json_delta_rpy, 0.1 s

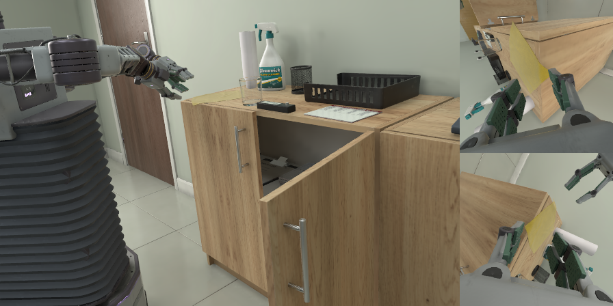R 470 294 877, 40 73 -55, 24 50 83, 56. L 447 547 860, 76 -32 -56, -52 22 -83, 56. Camera 850 -1162 1091, -13 94 -31, 99 11 -11

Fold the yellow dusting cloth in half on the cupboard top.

{"right": {"position": {"x": 1.2, "y": 2.3, "z": -8.2}, "rotation": {"roll": 0.9, "pitch": 0.0, "yaw": -0.2}}, "left": {"position": {"x": -1.4, "y": 0.4, "z": -6.7}, "rotation": {"roll": -0.9, "pitch": -1.9, "yaw": 0.2}}}
